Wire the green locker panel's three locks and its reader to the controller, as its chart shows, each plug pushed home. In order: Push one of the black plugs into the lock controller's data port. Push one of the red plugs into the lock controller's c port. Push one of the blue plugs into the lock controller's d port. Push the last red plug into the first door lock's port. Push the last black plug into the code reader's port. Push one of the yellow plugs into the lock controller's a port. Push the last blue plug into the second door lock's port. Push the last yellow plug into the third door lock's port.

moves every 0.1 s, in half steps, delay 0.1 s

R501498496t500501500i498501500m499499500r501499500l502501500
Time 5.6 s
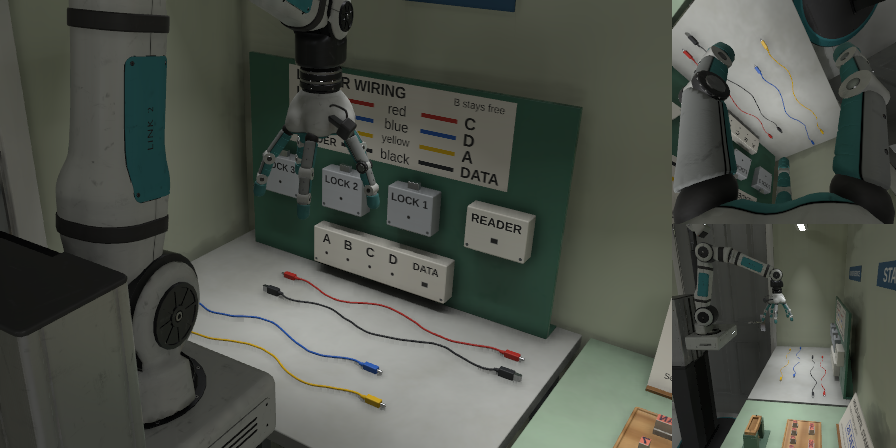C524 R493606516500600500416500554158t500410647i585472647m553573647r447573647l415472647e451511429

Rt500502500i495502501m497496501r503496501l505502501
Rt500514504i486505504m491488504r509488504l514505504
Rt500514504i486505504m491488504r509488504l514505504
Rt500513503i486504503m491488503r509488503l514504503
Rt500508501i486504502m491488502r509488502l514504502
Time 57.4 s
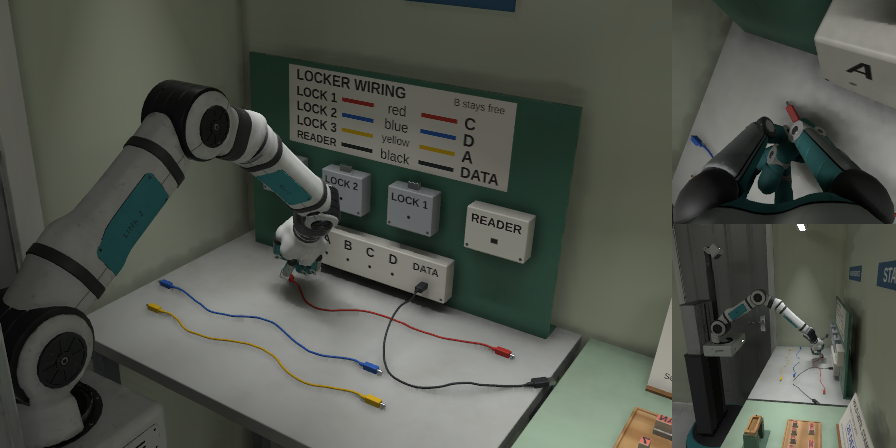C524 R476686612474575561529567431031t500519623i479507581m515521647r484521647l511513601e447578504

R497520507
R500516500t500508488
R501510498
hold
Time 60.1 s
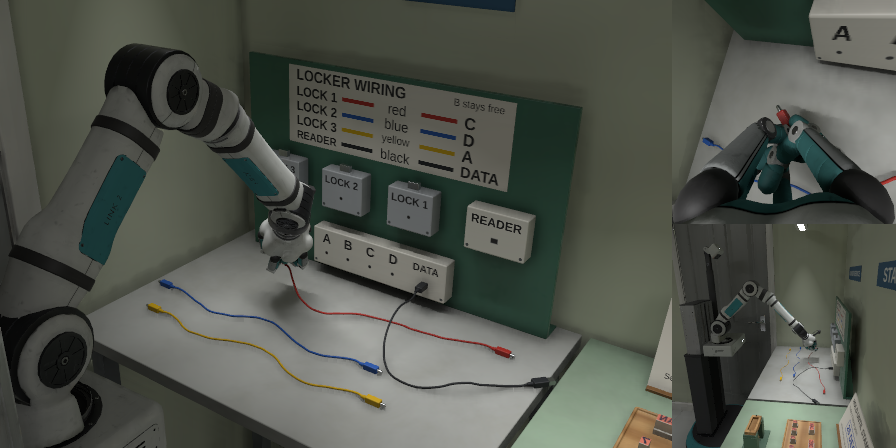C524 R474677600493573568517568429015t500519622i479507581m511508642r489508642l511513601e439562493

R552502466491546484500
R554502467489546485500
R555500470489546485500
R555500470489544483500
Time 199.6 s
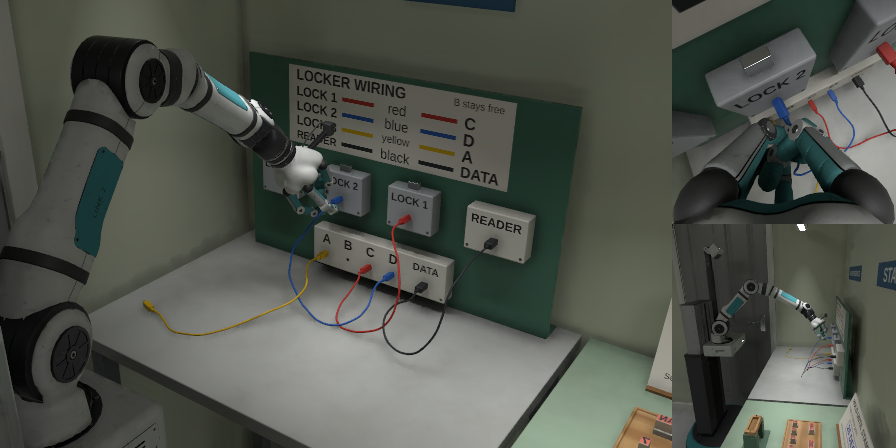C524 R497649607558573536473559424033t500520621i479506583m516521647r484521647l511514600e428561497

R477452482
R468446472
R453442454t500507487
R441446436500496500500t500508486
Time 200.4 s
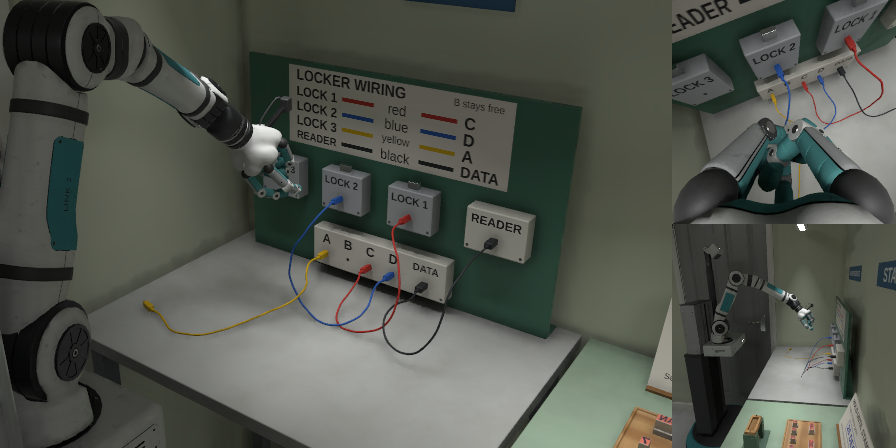C524 R473634590555569547489562422033t500520621i479506583m516521647r484522647l511514600e415545471

R417558472504452501500
R421554471502454507500t500507487
R441540475501466509500t500507486
R462526483500476506500
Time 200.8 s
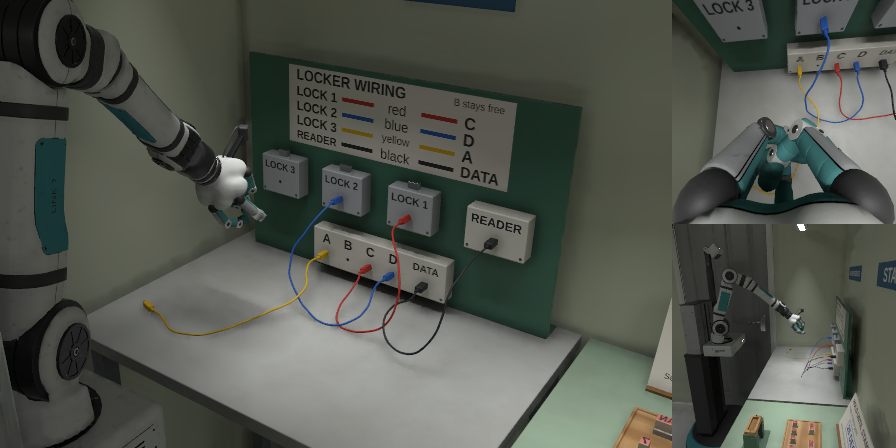C524 R455646585536568564514563424033t500520621i479506583m516521647r484522647l511514600e413543464

R470520488500482506500t500507489
R472518489500482506500
R475518488498482506500
R476514489498486506500t500507488
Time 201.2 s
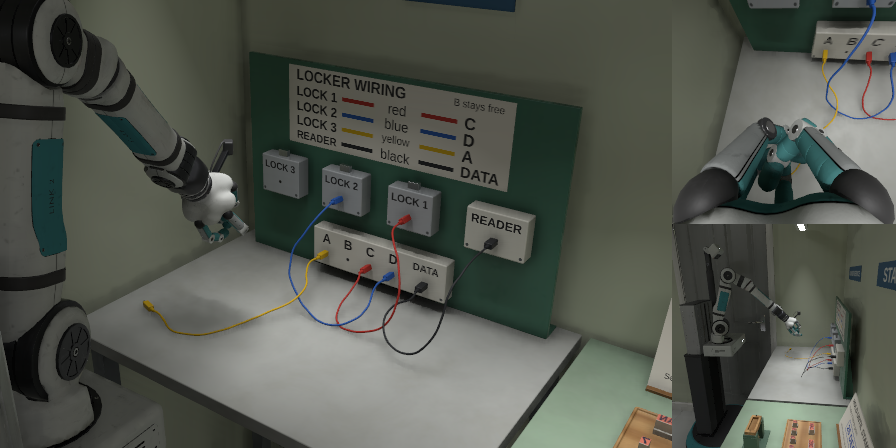C524 R448650583525570567522564426033t500520621i479506583m516521647r484522647l511514600e413542464

R488506493t500507487
R497502497t500508486
Rt500508484
Rt500508485
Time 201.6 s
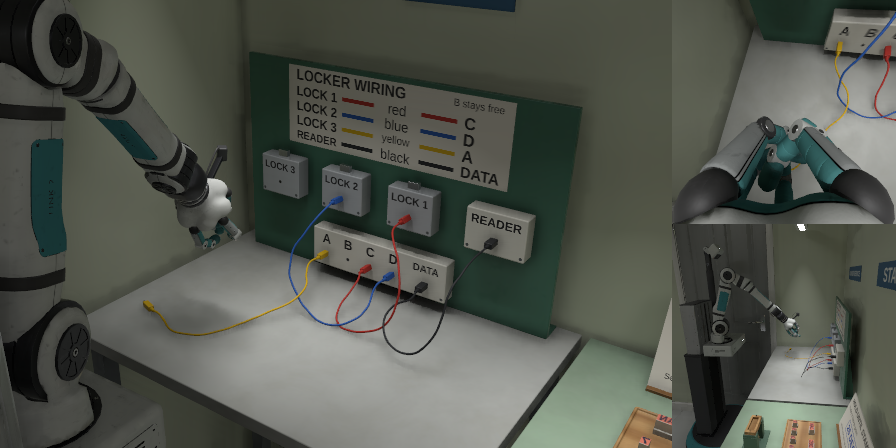C524 R445652582519571568525563427033t500520621i479506583m516521647r484522647l511514600e413542463

Rt500507489
hold
R494502493499494502500
R483512489500488506500t500507488
R469520486498480510500t500507487
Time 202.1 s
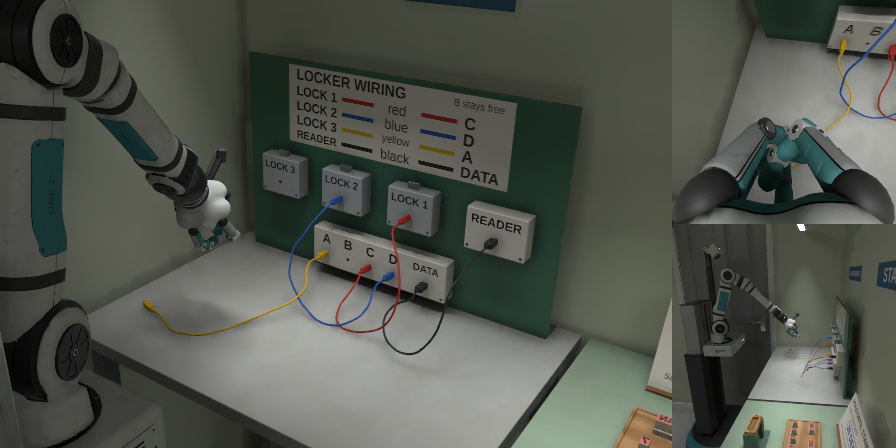C524 R443654581514572568527563427033t500520622i479506583m516521647r484522647l511514600e413542463

R454528480497472514500t500508486
R445538476493466519500
R442546478489464522500t500507489
R443556486488466519500
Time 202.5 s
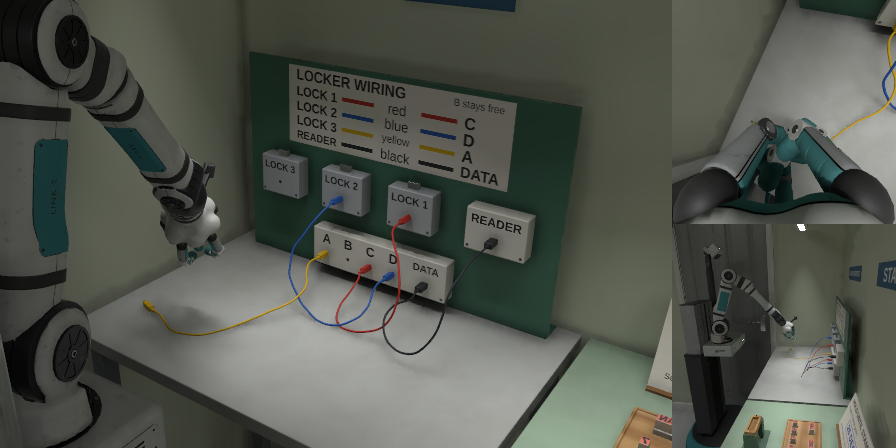C524 R432661577493575566534564431033t500520621i479506583m516521647r484522647l511514600e414543465

R445568498490472515500
R457564505494482510500
R477546508t500507487
R492524503499498502500t500508486
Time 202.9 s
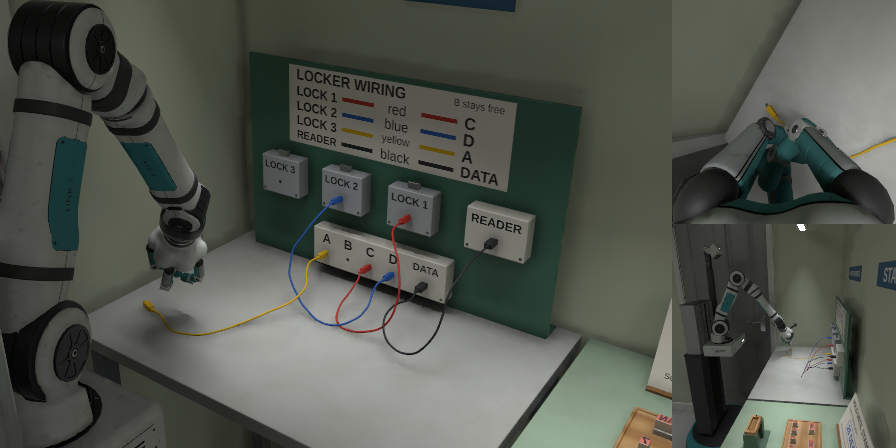C524 R421674578474577558540563434033t500520622i479506583m516521647r484522647l511514600e418547477

R498506499
Rt500507489
R501498498
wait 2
Rt500507487
Rt500508486
hold
Rt500507489
hold
R491504501499498502500
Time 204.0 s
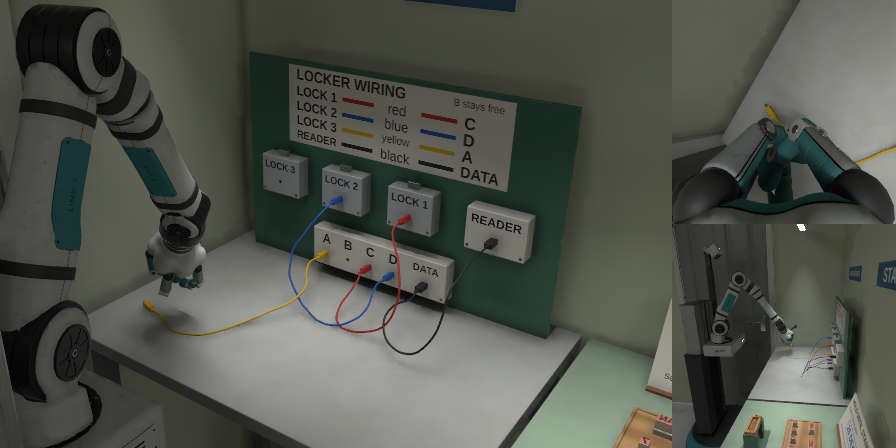C524 R420677578474577558540563434033t500520621i479506583m516521647r484522647l511514600e419549480

R477514508500492504500
R468520511500488504500t500507487
R465524508500488504500t500508486
R462524509502488507500
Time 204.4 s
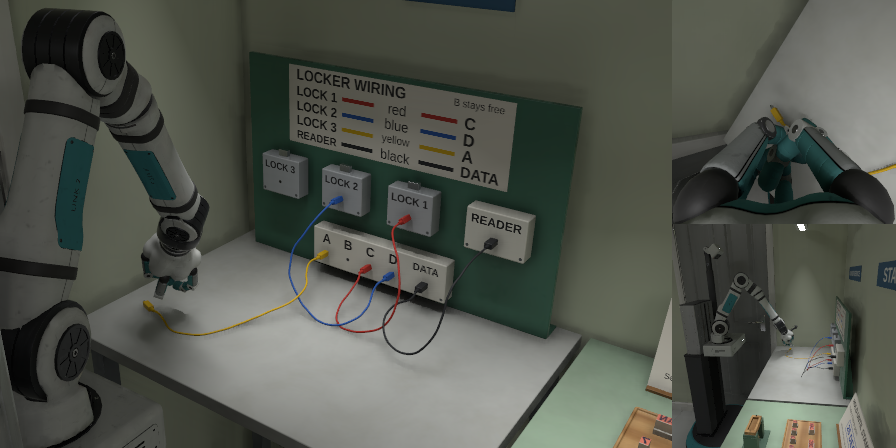C524 R415680580468577556542564436033t500520621i479506583m516521647r484522647l511514600e419552486

R462524509502488507500t500507489
R469526507502490505500
R481526505501494503500
R490524503501496503500
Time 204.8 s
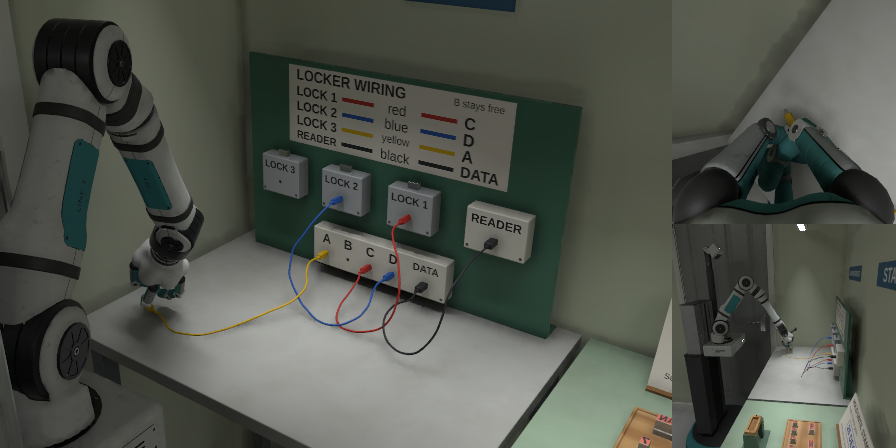C524 R407687583461575554545566440033t500520621i479506583m516521647r484522647l511514600e419556493

R496520499t500507487
R499512497t500508486
hold
R501498498t500507489
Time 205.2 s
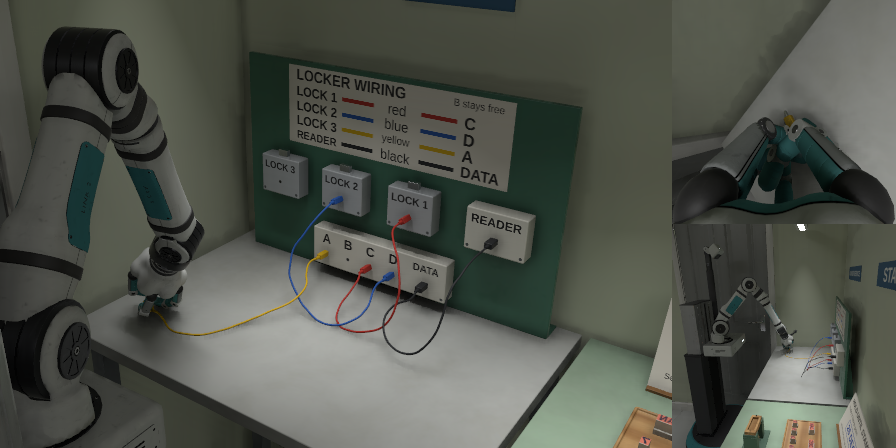C524 R406691583459574553545567441033t500520621i479506583m516521647r484522647l511514600e419558496

hold
Rm499498500
Rm496495500r504495500
Rt500507487m494492497r507491496
Rt500508486m493491496r507491496
Rm493491495r507490494
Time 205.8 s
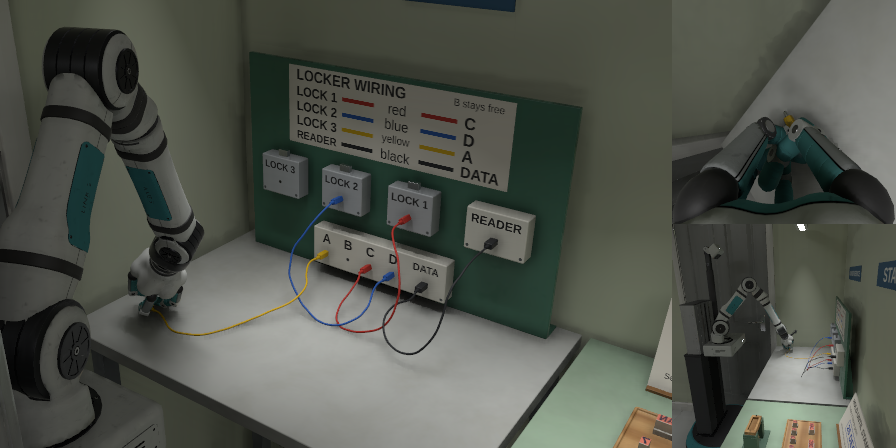C524 R406691583459574553545567441023t500520621i479506583m512516645r489516645l511514600e420558496

Rt500507489m493492495r507491495
Rm492494495r508493495
Rm493497497r507497497
Rr507501498
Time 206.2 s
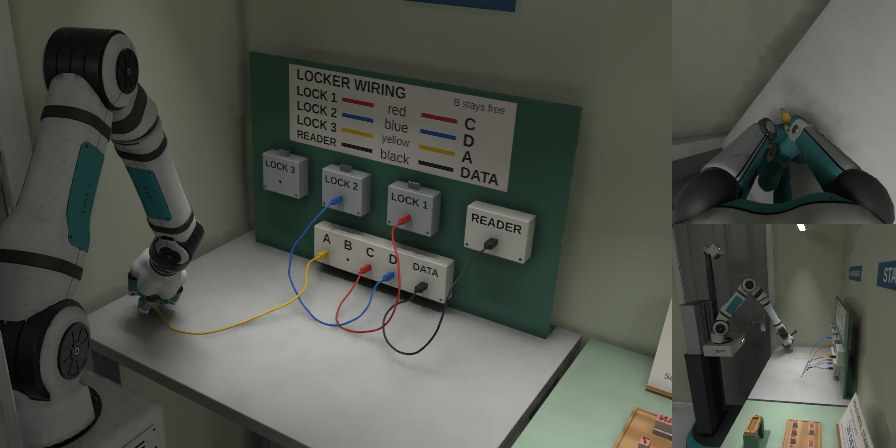C524 R406691583459574553545567441016t500520621i479506583m511510643r489507642l511514600e420558496

Rt500507487r506502499
Rt500507486r506503500
Rm492496496r505503500
hold
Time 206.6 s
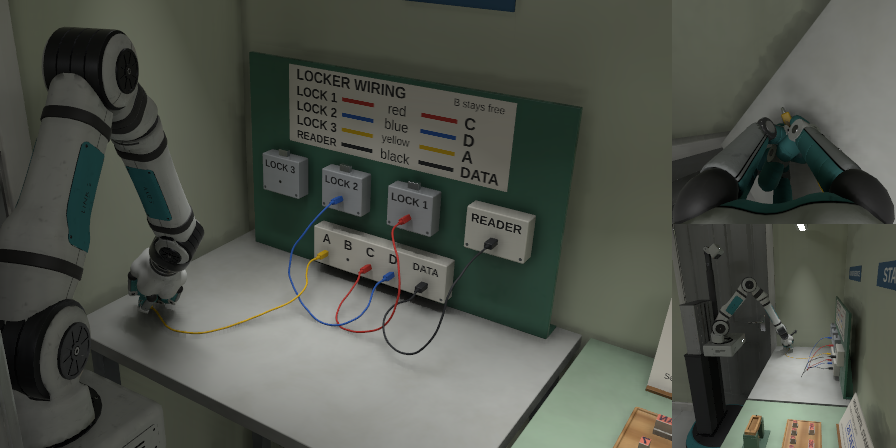C524 R406691583459574553545567441016t500520620i479506583m511510644r490508643l511514600e420558496

hold
hold
hold
hold
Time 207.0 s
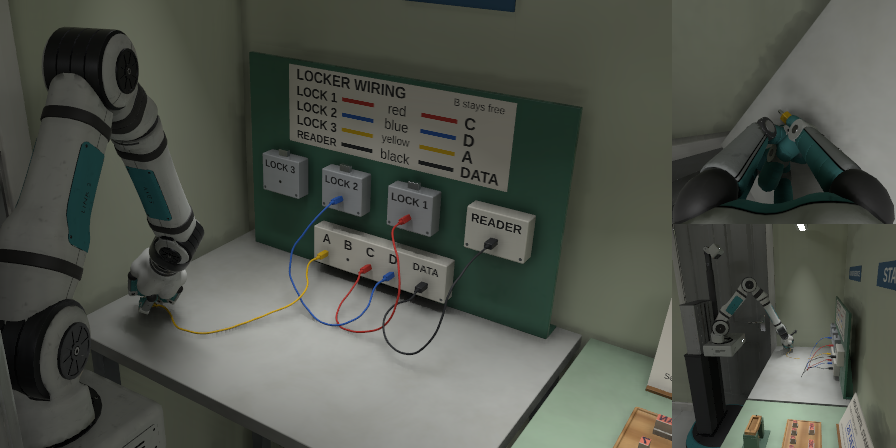C524 R406691583459574553545567441013t500520621i479506583m506506641r491512644l511514600e420558496

Rt500508486m506509505r494507503
Rt500508484m506508504
Rt500508485m506508504r494507503
Rt500507489m505508503r495506502
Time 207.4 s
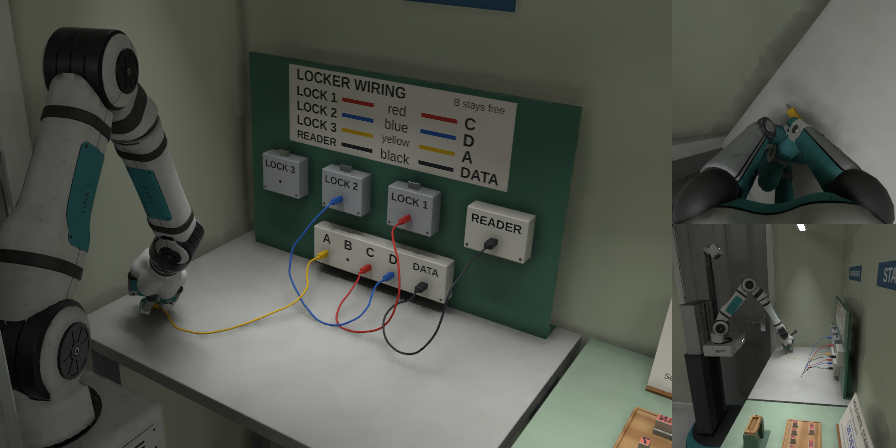C524 R406690583459574553545567441021t500520620i479506583m510513644r488517646l511514600e420558496

Rm505508503r497504501
Rm505508502
Rt500507488m505509503
Rt500507487m505510504
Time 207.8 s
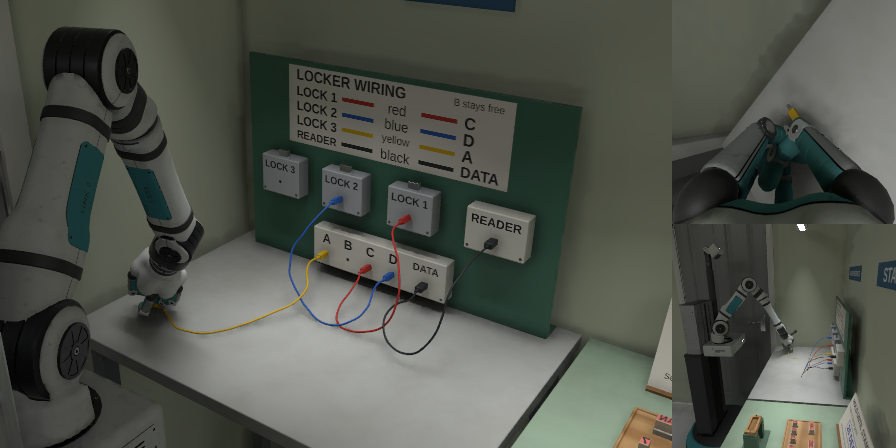C524 R406690583459574553545567441027t500520621i479506583m512515644r485521647l511514600e419558496

Rt500508486m506513505
hold
Rt500507489m505513505
Rm505513505
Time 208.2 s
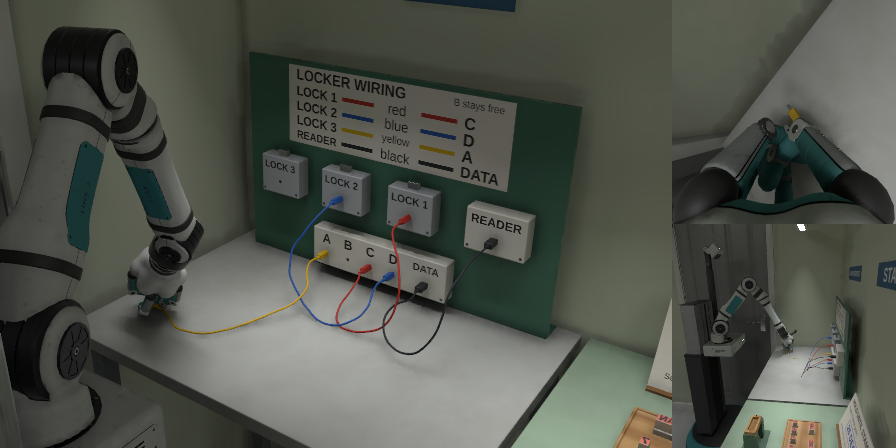C524 R406690583460574554545567441029t500520620i479506583m512516644r485521647l511514600e419558495

hold
R501500496t500507488
R503488493t500507487m506513505
R505474487t500508486
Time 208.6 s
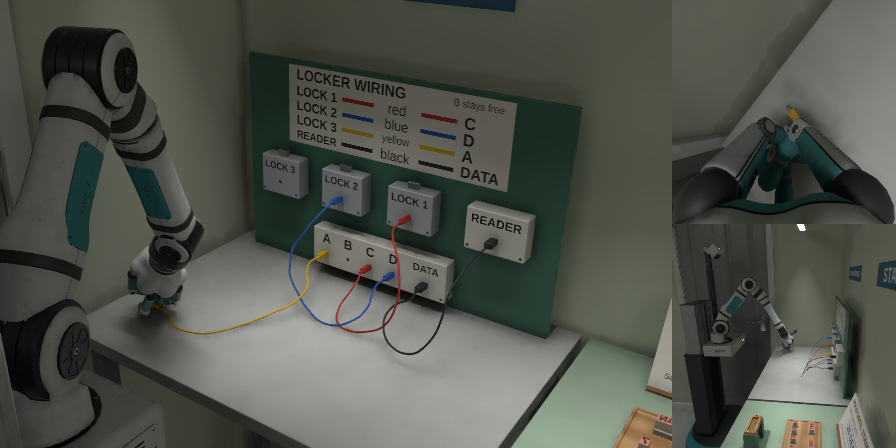C524 R406689583460574553545567441030t500520622i479506583m513519645r485521647l511514600e419557494

R515466473m507511503
R523464464t500507489m502500500
R521470467m499494498
R511480476m497492498
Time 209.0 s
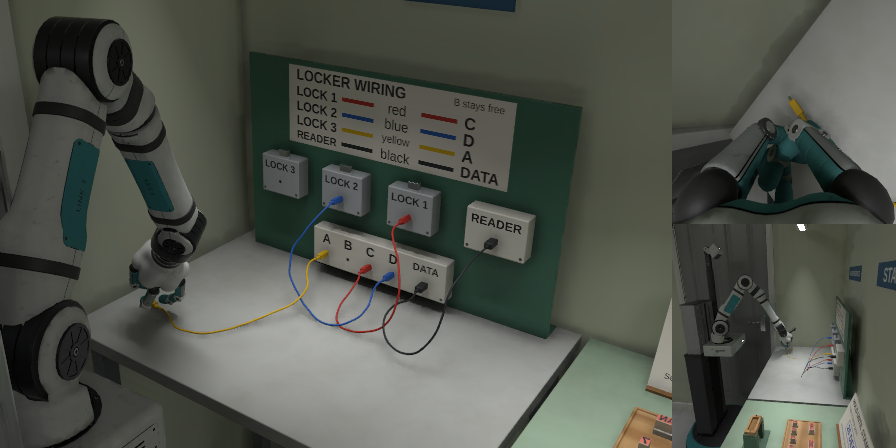C524 R409683578460574554545567441039t500520621i479506583m519530649r485522647l511514600e420553488

R505490487498500499500m497494498
Rt500507488
Rt500507486m499498499
hold
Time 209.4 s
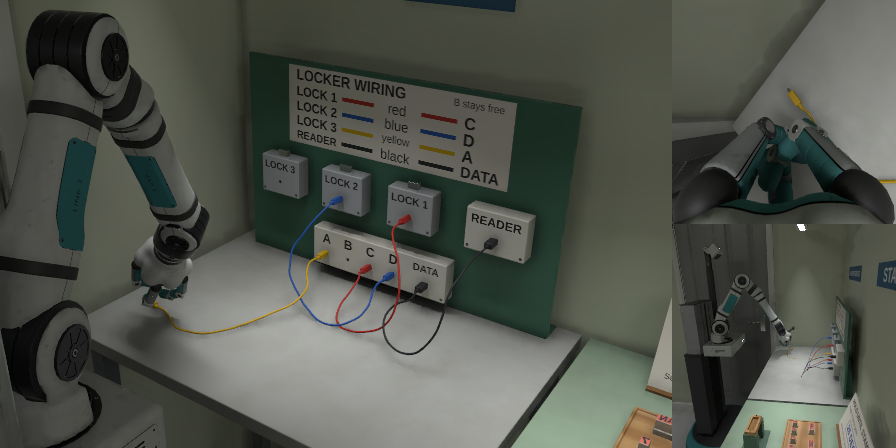C524 R411681575460575553545566440033t500520622i479506583m516522647r485522647l511514600e420551485

Rt500508486
Rt500507489
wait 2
R498506512502496501500t500507488
R494514528502490501500t500507487
R491520535500488500500t500508486
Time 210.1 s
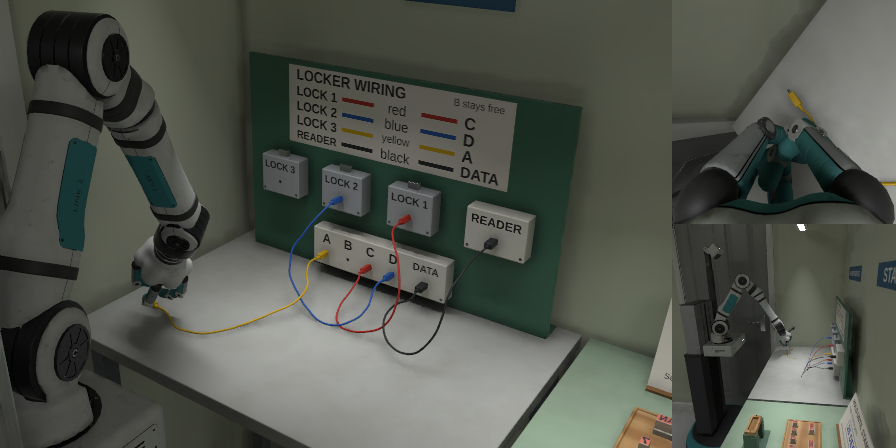C524 R410681576459574553546567441033t500520621i479506583m516522647r485522647l511514600e420552486

R489520534500488500500t500508485
R492522525500490500500
R497522514502494501500t500507489
R499522504
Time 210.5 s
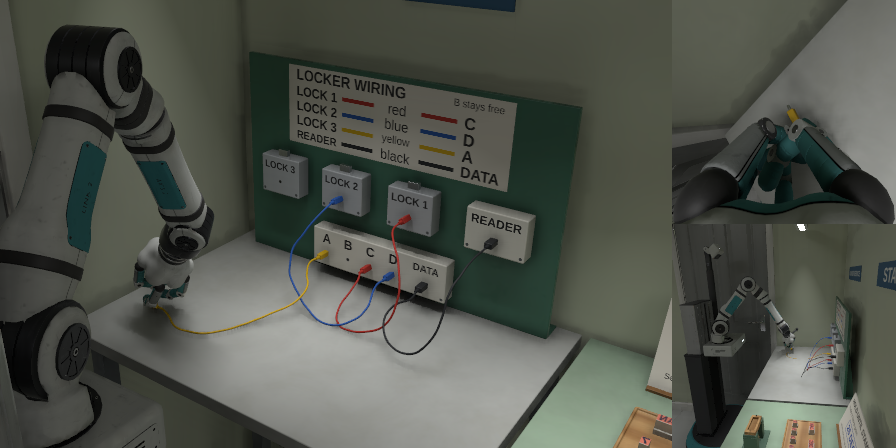C524 R408688584454575548551567446033t500520620i479506583m516522647r485522647l511514600e422559496

R498518499
R499508497t500507488
Rt500507487
Rt500508486
